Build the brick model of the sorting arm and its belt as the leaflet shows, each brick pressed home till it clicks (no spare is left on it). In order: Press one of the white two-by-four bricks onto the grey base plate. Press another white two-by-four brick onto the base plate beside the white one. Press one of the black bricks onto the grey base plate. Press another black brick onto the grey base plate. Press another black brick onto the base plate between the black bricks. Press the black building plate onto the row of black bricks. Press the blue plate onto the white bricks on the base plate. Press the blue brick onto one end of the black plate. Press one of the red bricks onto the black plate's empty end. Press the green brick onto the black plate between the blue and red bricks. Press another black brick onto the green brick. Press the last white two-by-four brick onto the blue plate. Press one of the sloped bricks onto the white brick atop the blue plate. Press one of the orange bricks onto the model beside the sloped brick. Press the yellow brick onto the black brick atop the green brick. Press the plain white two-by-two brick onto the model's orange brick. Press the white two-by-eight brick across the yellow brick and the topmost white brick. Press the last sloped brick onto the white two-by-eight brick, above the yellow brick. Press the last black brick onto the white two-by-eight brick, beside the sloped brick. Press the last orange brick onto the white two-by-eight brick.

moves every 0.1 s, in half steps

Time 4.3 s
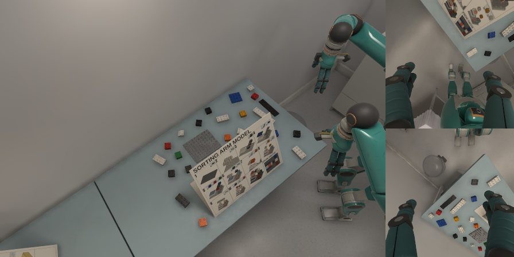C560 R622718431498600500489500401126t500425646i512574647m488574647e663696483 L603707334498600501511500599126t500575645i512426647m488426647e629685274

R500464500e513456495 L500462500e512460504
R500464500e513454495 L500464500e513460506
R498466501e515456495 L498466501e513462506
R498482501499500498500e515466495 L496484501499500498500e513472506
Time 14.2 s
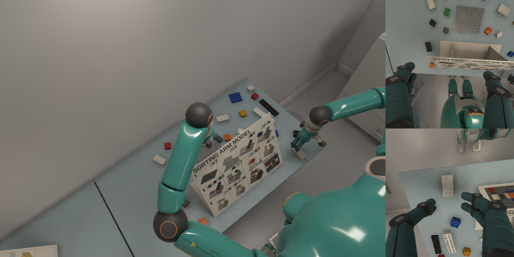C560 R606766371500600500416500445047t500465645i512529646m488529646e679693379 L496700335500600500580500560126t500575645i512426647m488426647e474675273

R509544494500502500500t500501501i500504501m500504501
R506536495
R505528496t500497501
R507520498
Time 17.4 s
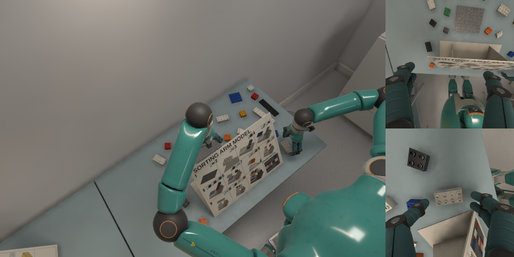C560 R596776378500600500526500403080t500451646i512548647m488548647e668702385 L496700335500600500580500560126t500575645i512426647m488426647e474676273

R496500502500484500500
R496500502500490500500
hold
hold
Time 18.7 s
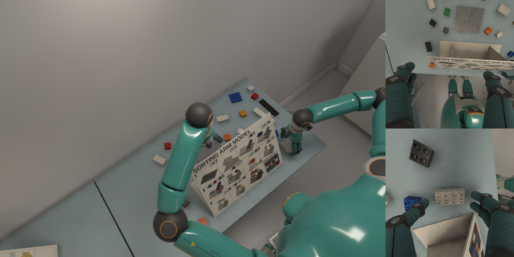C560 R595778378500600500534500406080t500451646i512548647m488548647e668704385 L496700335500600500580500560126t500575645i512426647m488426647e474676273

R500524500
R500522500
R499516502
R500512500
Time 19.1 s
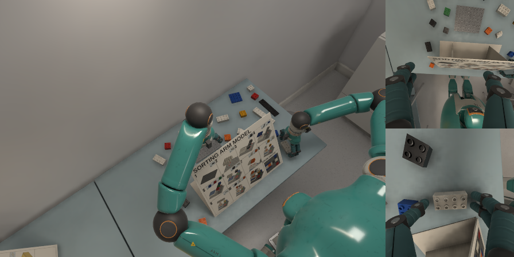C560 R595783378500600500534500406080t500451646i512548647m488548647e667706385 L496700335500600500580500560126t500575645i512426647m488426647e474676273

R500508500
R500504500
hold
Rt500505500i500496500m500496500
Rt500506500
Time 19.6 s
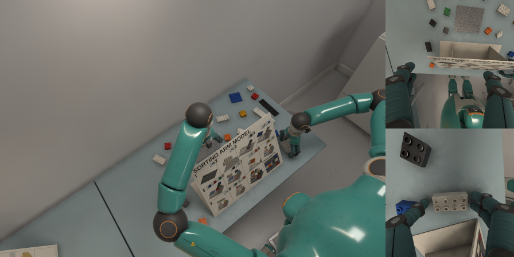C560 R595784378500600500534500406079t500451646i512547647m488547647e667707385 L496700335500600500580500560126t500575645i512426647m488426647e474676273

R500500500i500495500m500495500
Ri500495500m500495500
Rt500502500i500495500m500495500
Rt500504500i500495500m500495500
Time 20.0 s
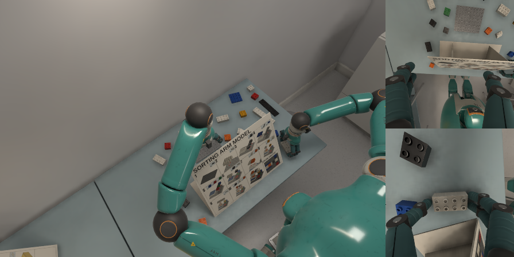C560 R595784378500600500534500406068t500457646i512542647m488542647e667707385 L496700335500600500580500560126t500575645i512426647m488426647e474676273

Rt500504500i500495500m500495500
Rt500505500i500495500m500495500
Rt500505500i500495500m500495500
Rt500505499i500497499m500497499
Rt500516497i500489498m500489498
Rt500526493i500481496m500481496
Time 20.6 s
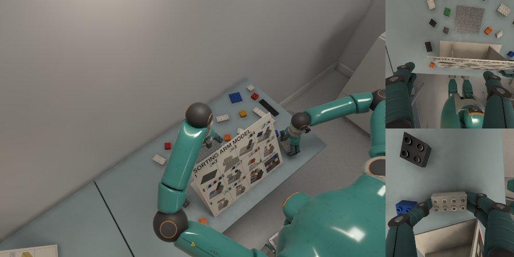C560 R595784378500600500534500406059t500461646i512537647m488537647e667707385 L496700335500600500580500560126t500575645i512426647m488426647e474676273

Rt500529492i500477495m500477495
Rt500530492i500476495m500476495
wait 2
R500486500500498500500 L490500490t500492500i500509500m500509500e496490482
R501470498500496500500 L477500480t500488500i500512500m500512500e491480466
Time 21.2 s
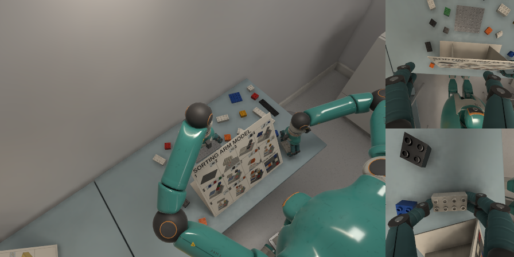C560 R595783378500600500534500406057t500462645i512537646m488537646e667706385 L495700335500600500580500560126t500574646i512428647m488428647e473675271

R502454501500494500500e506468499 L464500468t500489500i500511500m500511500e487474448
R505448504500490500500 L453506459t500491499i500511499m500511499e486478439
R509444514502478501500 L443496452t500493500i500511500m500511500e490468427
R519460522500468500500 L438502446500502500500t500494500i500511500m500511500e494468422
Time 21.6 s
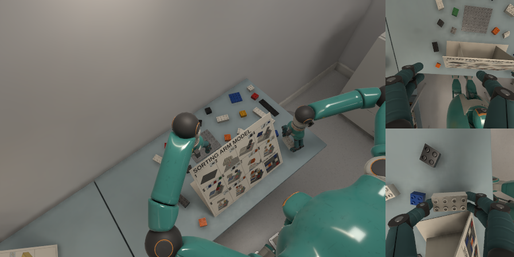C560 R595773379499600500540501409057t500462645i512537646m488537646e669699384 L487700328500600500580500560102t500561646i512442647m488442647e471669258

R522472527498466499500e523480490 L435504441t500494500i500512500m500512500e492478424
R524478528498466499500 L435506441t500493500i500512500m500512500
R525488524498464499500 L438528443t500492500i500512500m500512500
R519476527502466501500 L445526446t500492500i500512500m500512500
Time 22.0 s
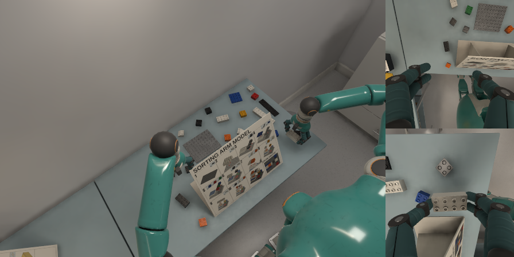C560 R601766385500600500565500424057t500462645i512537646m488537646e675694382 L471702314500600500580500560078t500552646i512457647m488457647e469668243

R522488521501470498500 L452554454t500491500i500505500m500505500
R518488519500474500500 L458562463t500491500i500505500m500505500
R515490516500478500500 L465554471t500491500i500504500m500504500
R512492514500482500500 L469546471t500490500
